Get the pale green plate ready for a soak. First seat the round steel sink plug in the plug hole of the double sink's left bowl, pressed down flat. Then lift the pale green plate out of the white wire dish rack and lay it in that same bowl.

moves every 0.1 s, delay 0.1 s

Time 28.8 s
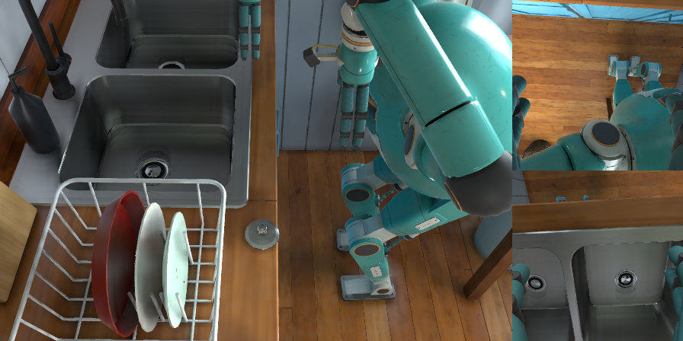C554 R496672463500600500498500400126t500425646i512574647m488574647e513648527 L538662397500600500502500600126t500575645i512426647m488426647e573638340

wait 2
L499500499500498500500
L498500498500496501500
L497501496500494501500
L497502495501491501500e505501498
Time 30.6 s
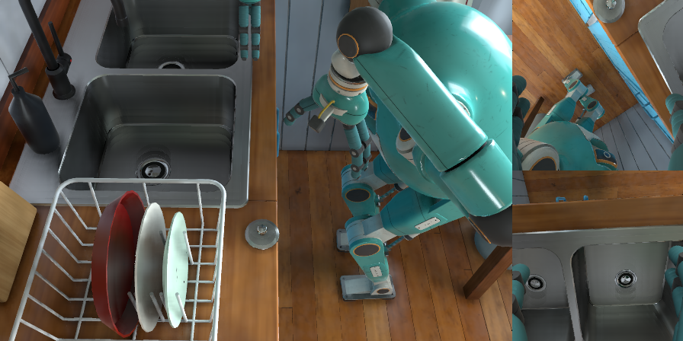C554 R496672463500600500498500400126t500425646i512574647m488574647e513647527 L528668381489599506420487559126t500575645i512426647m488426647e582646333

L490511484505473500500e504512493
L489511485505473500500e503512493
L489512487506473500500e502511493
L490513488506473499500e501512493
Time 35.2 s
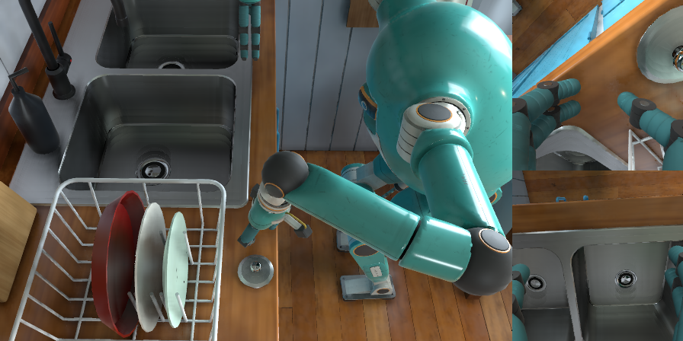C554 R496672463500600500498500400126t500425646i512574647m488574647e513648527 L501714367484597516435502424033t500526644i512477646m488477646e576664324

L497480487499492499500
L496483474497487497500
L494490464496484497500t500501500
L493498461496483497500e499503499
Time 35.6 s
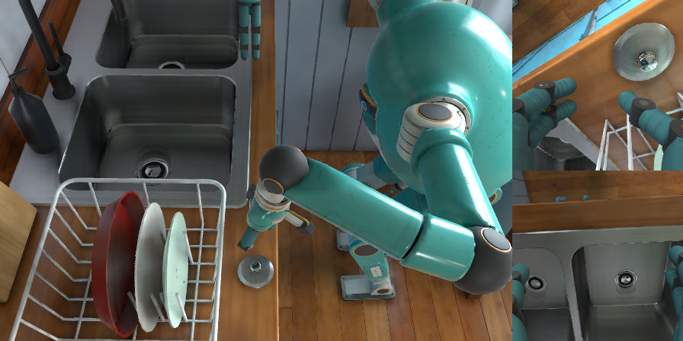C554 R496672463500600500498500400126t500425646i512574647m488574647e513647527 L499706359484598511446501416039t500528646i512472647m488472647e576664325

L495509468497486498500
L497518479497490498500
L499521489498493499500
L499518496
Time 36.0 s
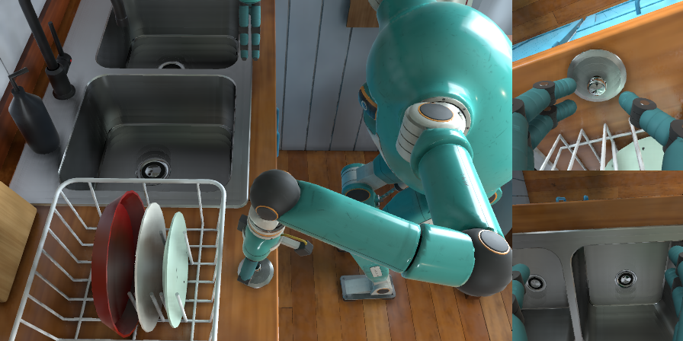C554 R496672463500600500498500400126t500425646i512574647m488574647e513647527 L497711347486599504463499407040t500529646i512472647m488472647e576665324

L500510499499499500500
hold
hold
hold
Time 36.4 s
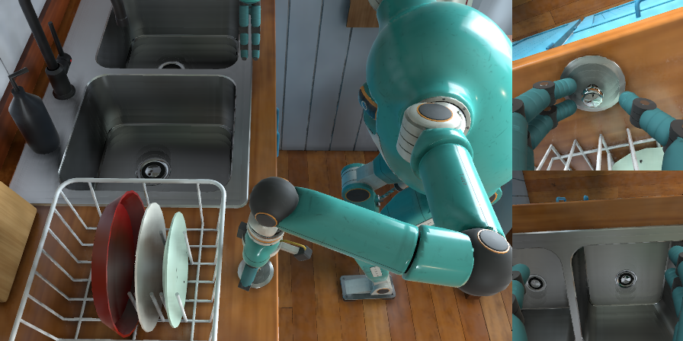C554 R496672463500600500498500400126t500425646i512574647m488574647e513647527 L497714347486599503464498407040t500529646i512472646m488472647e577665324

L501501501t500495500i500504500m500505500
L501500501
L500499501t500495500i500504500m500505500
Lt500495500i500504500m500505500
Lt500495500i500504500m500505500
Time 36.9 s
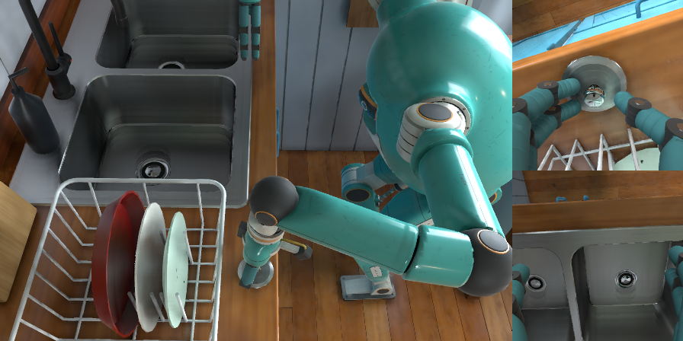C554 R496672463500600500498500400126t500425646i512574647m488574647e513648527 L497714347486599503464498407030t500524646i512476646m488477647e576665324

L500500500t500495500i500504500m500505500
Lt500495500i500504500m500505500
Lt500495500i500504500m500505500
Lt500495500i500504500m500505500
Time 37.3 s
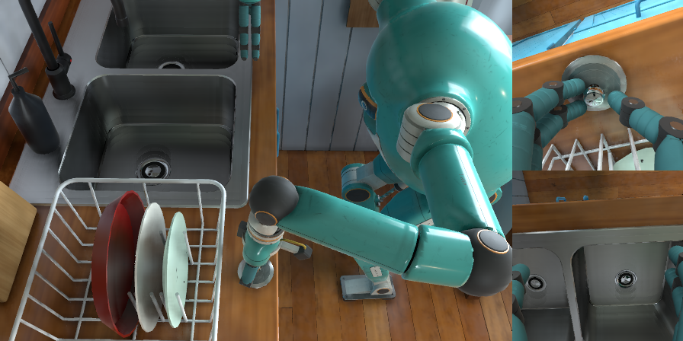C554 R496672463500600500498500400126t500425646i512574647m488574647e513647527 L497714347486599503464498407019t500518646i512481646m488483647e576665324

Lt500495500i500504500m500505500
Lt500499500i500499500m500505500
Li500499500m500505500
Lt500497499i500502500m500501500
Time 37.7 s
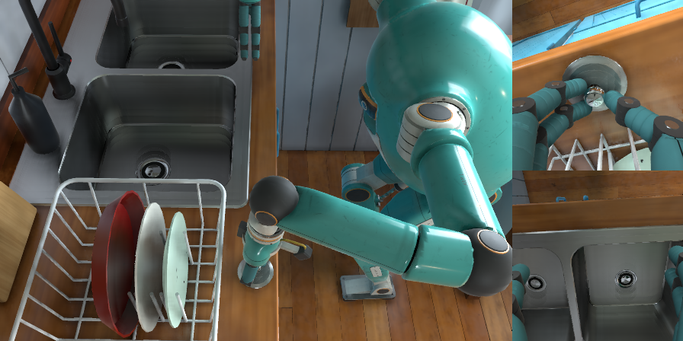C554 R496672463500600500498500400126t500425646i512574647m488574647e513647527 L497714347486599503464498407013t500515646i512481647m488488647e576665324

Lt500489496i500508498m500506497
Lt500483493i500513496m500511495
Li500513495m500511495
Lt500485493i500515495m500508497
Lt500485493i500516494m500505498
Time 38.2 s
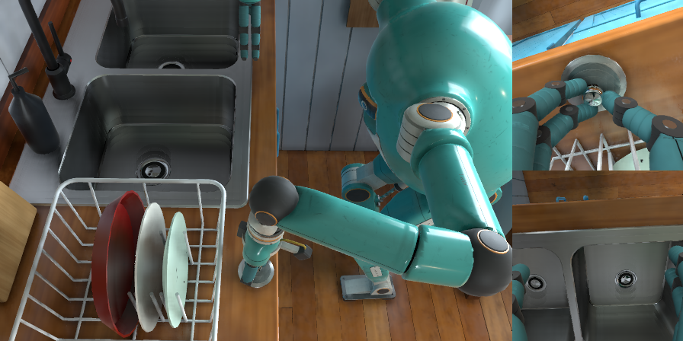C554 R496672463500600500498500400126t500425646i512574647m488574647e513647527 L497714347486599503464498407007t500512645i512482647m488494645e576665324

R502501501 L501497500m500504499
R508504504e503496508 L502489500m500503499
R516508508e508491518 L503480504
R526512513e512488527 L504472516t500485493i500518493
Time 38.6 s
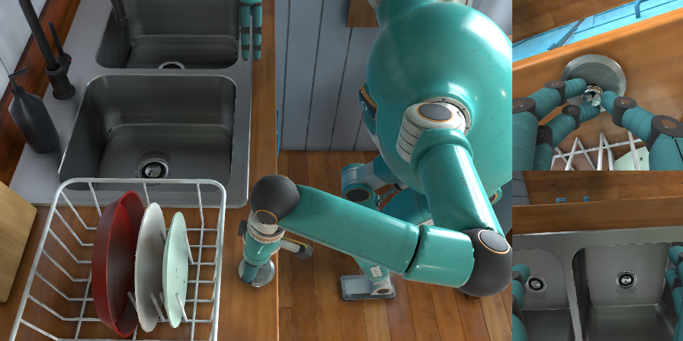C554 R497673464500600501498501400126t500425646i512574647m488574647e513647528 L498712347486599503464498407005t500511645i512481647m488496644e577665324

R534516516e515486530 L505472529
R538519519e515490532 L504484543i500519493m500503499
R540520519e512497529 L503496551t500484492
R537519518e509502525 L503500554i500520492
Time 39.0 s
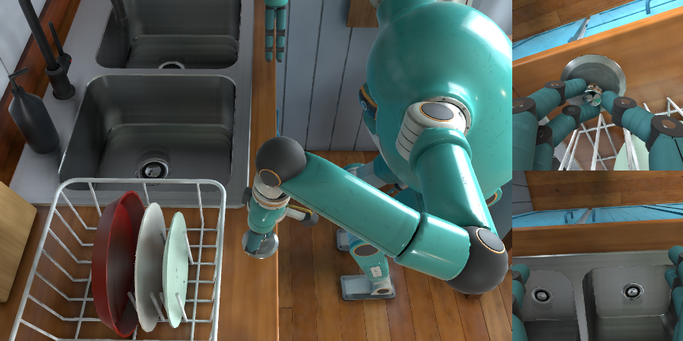C554 R511680470500600500498500400126t500425646i512574647m488574647e519642541 L500702358486599503464498407005t500511645i512481647m488495644e572664325

R532516516e507502519 L503500555501500500500m500504498
R523511512 L502500555t500483491
R514507507 L499501554i500521491
R506504503 L493504552i500522491m500503499
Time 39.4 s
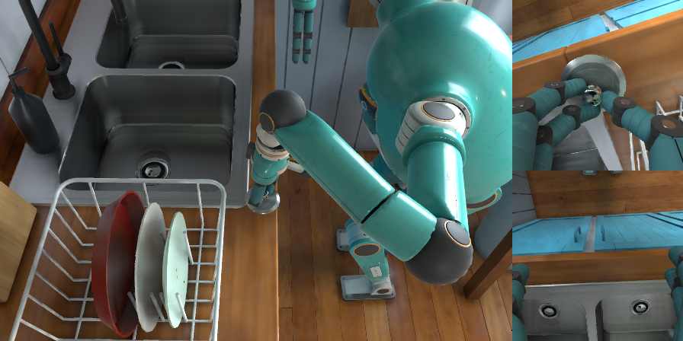C554 R524686477500600500498500400126t500425646i512574647m488574647e523642550 L501702382486599503464498407004t500510645i512481647m488496644e560662328

L485507550t500483491
L474511544i500523490e454497527
L465514537t500482491e458499528
L459515530i500524490e462503528
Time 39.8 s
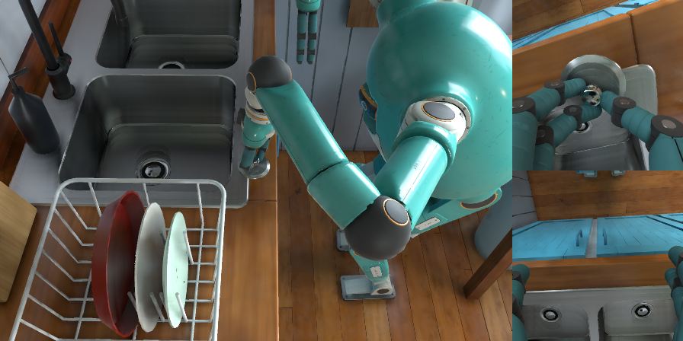C554 R526687478500600500498500400126t500425646i512574647m488574647e523643550 L495705403487599503464498407003t500510644i512481647m488497644e540661338

L456516525
L454517523
L453517522500500501500
L453518522i500524489m500501500
